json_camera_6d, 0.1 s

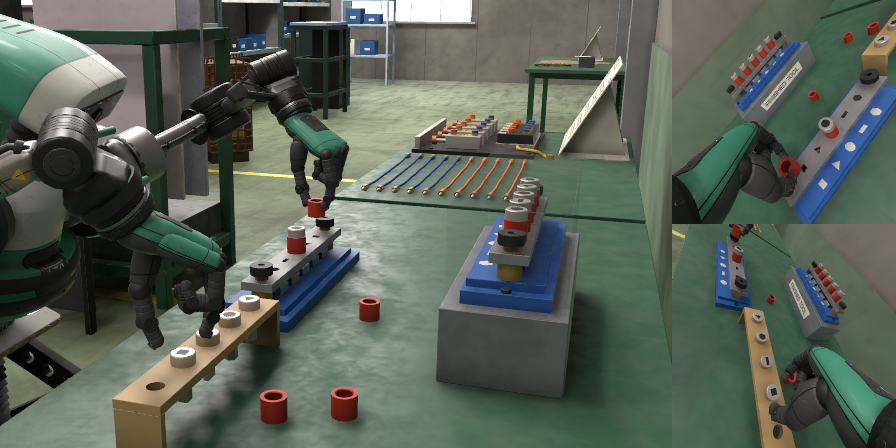R -155 106 809, -2 97 26, 84 -12 52, 23, tips 15 21 124, 15 73 126, 6 44 74, -10 40 66, -21 39 60. L -32 -38 1275, -1 97 26, -79 -17 59, 12, tips 15 -28 124, 15 -65 125, 7 -45 62, -10 -43 56, -22 -42 51. Base. Camera 410, 0 -97 -26
{"right": {"position": [-0.155, 0.106, 0.809], "rotation": [-0.535, -0.228, 0.814, 0.845, -0.121, 0.521], "gripper": 0.023, "thumb": [0.015, 0.021, 0.124], "index": [0.015, 0.073, 0.126], "middle": [0.006, 0.044, 0.074], "ring": [-0.010, 0.040, 0.066], "little": [-0.021, 0.039, 0.060]}, "left": {"position": [-0.032, -0.038, 1.275], "rotation": [-0.611, 0.201, -0.765, -0.791, -0.168, 0.588], "gripper": 0.012, "thumb": [0.015, -0.028, 0.124], "index": [0.015, -0.065, 0.125], "middle": [0.007, -0.045, 0.062], "ring": [-0.010, -0.043, 0.056], "little": [-0.022, -0.042, 0.051]}, "base": [0.000, 0.000, 0.000]}

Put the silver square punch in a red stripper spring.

{"right": {"position": [-0.155, 0.105, 0.810], "rotation": [-0.535, -0.227, 0.814, 0.845, -0.122, 0.521], "gripper": 0.023, "thumb": [0.015, 0.021, 0.124], "index": [0.015, 0.073, 0.126], "middle": [0.006, 0.044, 0.074], "ring": [-0.010, 0.040, 0.066], "little": [-0.021, 0.039, 0.060]}, "left": {"position": [-0.033, -0.018, 1.272], "rotation": [-0.612, 0.193, -0.767, -0.791, -0.168, 0.588], "gripper": 0.000, "thumb": [0.016, -0.044, 0.120], "index": [0.017, -0.050, 0.120], "middle": [0.007, -0.045, 0.063], "ring": [-0.011, -0.043, 0.056], "little": [-0.022, -0.042, 0.051]}, "base": [0.000, 0.000, 0.000]}
